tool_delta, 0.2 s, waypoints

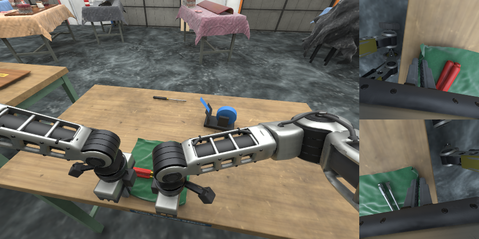R -20 461 157, -1 100 0, -17 0 -99, 5. L -158 461 186, 0 100 0, 17 0 99, 7. Base. Camera 1324, 0 68 73, 100 0 0

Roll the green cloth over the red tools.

R500498502500501501503 L500502501500500500501 B500500500
